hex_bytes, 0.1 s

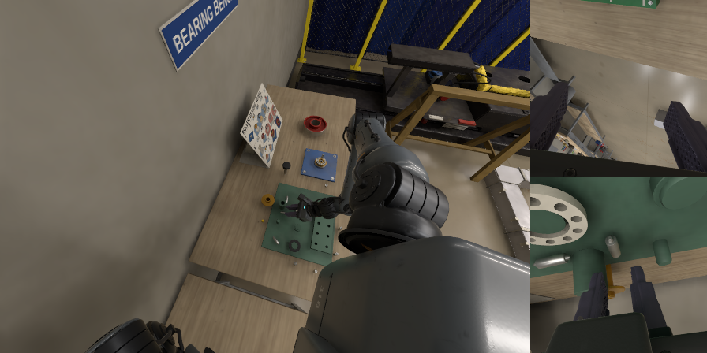R 117 839 283, -68 71 19, -27 0 -96, 26. L -114 526 -223, 33 76 -56, 52 35 78, 94. Base. Head -66 60. Camera 1766, 0 87 50, 100 0 0

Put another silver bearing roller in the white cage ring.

8008008008037F9804BA2800800800800800800000800800800800800
